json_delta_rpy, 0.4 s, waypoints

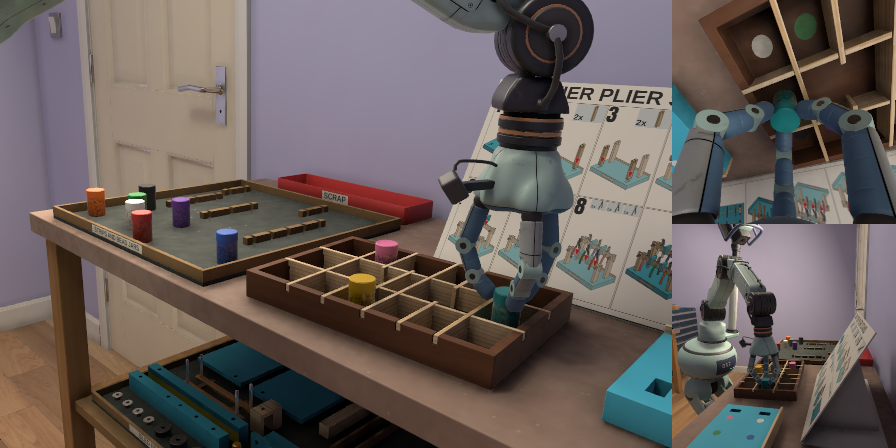R 530 -298 60, 0 0 -100, 50 87 0, 25, tips 0 -20 146, 19 11 146, -17 10 146. Base. Camera 84 -712 280, 48 84 -26, 87 -49 4

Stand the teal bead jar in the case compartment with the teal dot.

{"arm": {"position": {"x": 0.2, "y": 0.1, "z": -5.1}, "grip": 0.07, "thumb": {"thumb_x": 0.0, "thumb_y": 6.1, "thumb_z": -2.2}, "index": {"index_x": -8.5, "index_y": -4.3, "index_z": -3.8}, "middle": {"middle_x": 8.4, "middle_y": -4.8, "middle_z": -4.1}}}
